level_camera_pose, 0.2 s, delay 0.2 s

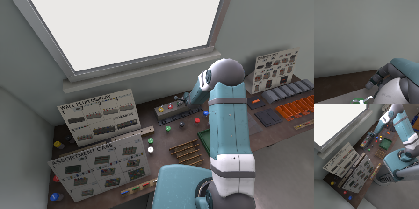R 163 797 587, -34 92 17, 45 0 89, 36, tips 15 13 124, 15 84 124, 6 44 73. Base. Camera 910, 0 82 58, 100 0 0
R541699397466592517545500589036t500500500i500500500m500500500 B500500500

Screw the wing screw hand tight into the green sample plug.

R541696397467593515543501590034i501497501
